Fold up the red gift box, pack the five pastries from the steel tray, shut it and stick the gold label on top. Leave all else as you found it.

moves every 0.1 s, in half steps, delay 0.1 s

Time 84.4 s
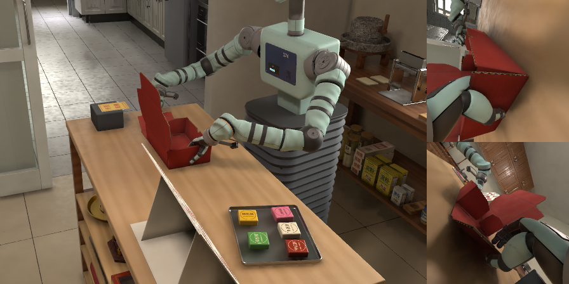C527 R451711712488580442507442419021t513524604i518556605m504558605e502685808 L491716629460587472555498416003t506467603i514452602m503450603e591682616

hold
Ri500495500m500494500
Rt500505500i500494500m500495500
Rt500504500i500494500m500495500
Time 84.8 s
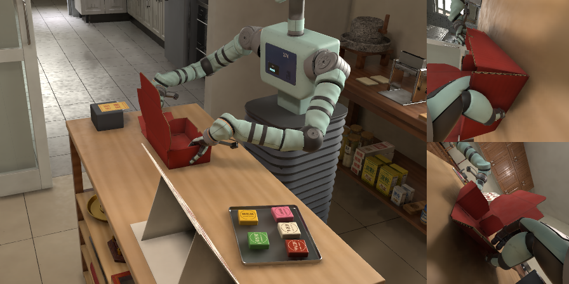C527 R451711712488580442507442419016t513525605i518554606m504554605e502685808 L491716629460587472555498416003t506467603i514452602m503450603e591682616

Rt500504500i500494500m500495500
Rt500505500i500494500m500495500
Rt500503500i500494500m500495500
Rt500501499i500496499m500499499
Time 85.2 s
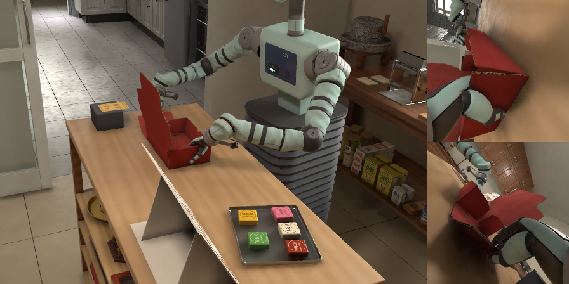C527 R451711712488580442507442419006t513530605i518547606m504548606e502685808 L491716629460587472555498416003t506467603i514452602m503450603e591682616

Rt501514494i499491495m500494496
R502490493511500501500t503528487i498483491m500490494
R506476481524500503500t505533481i498478487m501487493
R509468476532500502500i498480488m501486493
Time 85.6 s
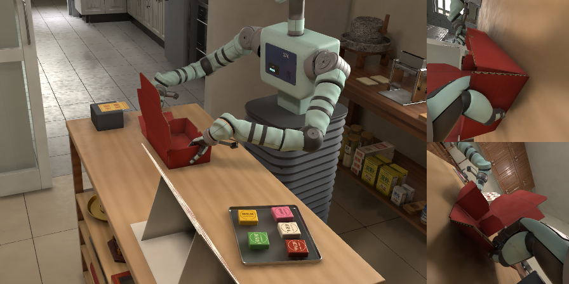C527 R451710711488582444507445417001t513533603i518544605m503548605e501684808 L491716629460587471555498416003t506467603i514452602m503450603e590682616

R510466474537500503500
R510466474537500503500t505530482
R510464474537500503500i498481489
R512464471534500502500
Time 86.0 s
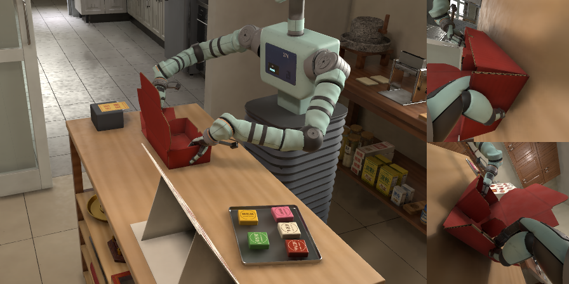C527 R453704707485593467508468406000t512534603i518542604m507546605e489667807 L491716629460587471555498416003t506467603i514452602m503450603e591682616

R512462467532500502500
R512460467528500501500
R514460466520502502500t508530482i498482490m497487493
R515464463515500501500
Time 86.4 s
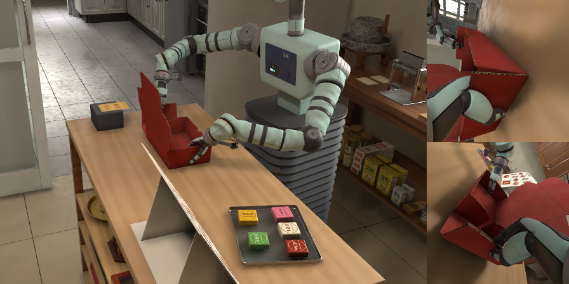C527 R456697701483598490508492401000t511534603i518542604m507546605e481657797 L491716629460587472554498416003t506467603i514452602m503450603e591682616

R515466463513500500500
R517470461512500498500
R518474458512500498500
R514482466508500499500t506517493i499491496m500493497
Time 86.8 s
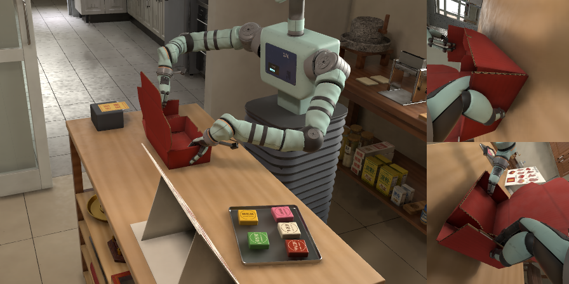C527 R459690694482598501508502400000t510534603i518541604m503547605e476652787 L491716629459587472554499416003t506467603i514452602m503450603e591682616

R507492483504500501500t501500500i500501500m501500500
R503496495t500499500m500501500
Rt501499500i500501500m500501500
Rt501499500i500502500m500502500
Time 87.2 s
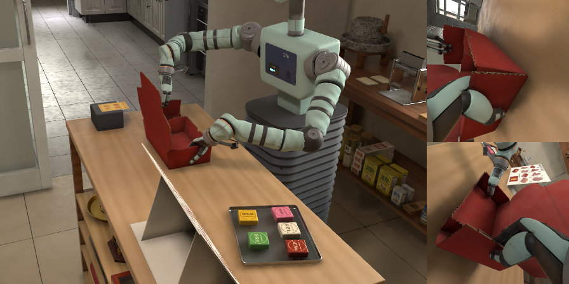C527 R461687690482598506508507401001t509532603i518543604m504548606e475650782 L491716629460587472554498416003t506467603i514452602m503450603e591682616

Rt501498500i500503500m500503500
Rt502492500i500510501m500508500
Rt503488500i500513501m500509500
Rt504488500i500511501
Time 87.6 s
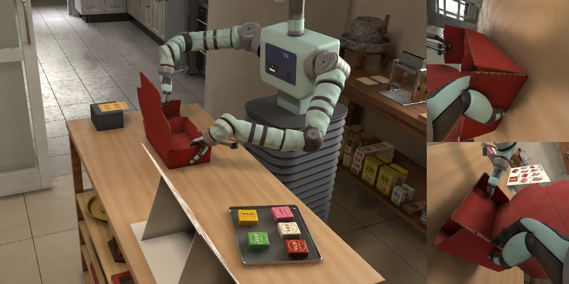C527 R461687690482598505508507401009t509528604i518547604m503552606e475650782 L491716629460587472554498416003t506467603i514452602m503450603e591682616

Rt504491500i500507500
Ri500503500
Rt502498500
R495496510493504498500t502498500i500504500m500503499
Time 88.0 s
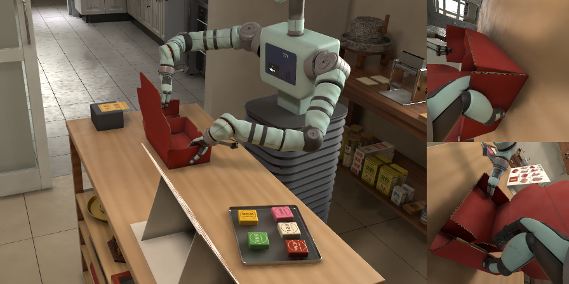C527 R461687690482598505508507401031t513514604i518558605m503559606e475650782 L491716629460587472555498416003t506467603i514452602m503450603e591682616

R483492533483510493500
R479492551475514489500t501497500i500505500m500505500
R478494555472516490500t500498500
R483500556472518490500t499498500i500504500m500504500
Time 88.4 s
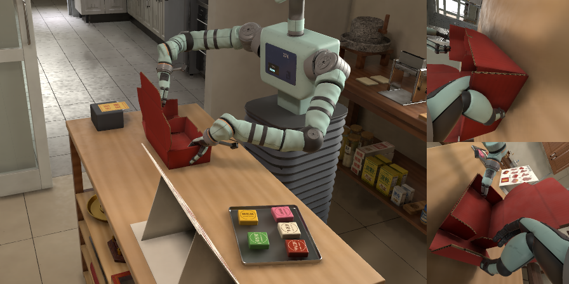C527 R458686696487599495501495400038t515512604i518562605m503562605e478651792 L491716629460587472554498416003t506467603i514452602m503450603e591682616

R489506558474518490500t498501500m500503500
R494510559474516490500t498500500i500504500m500504500
R496514560474516490500
R497518562474518490500t500498500i500503500m500503500
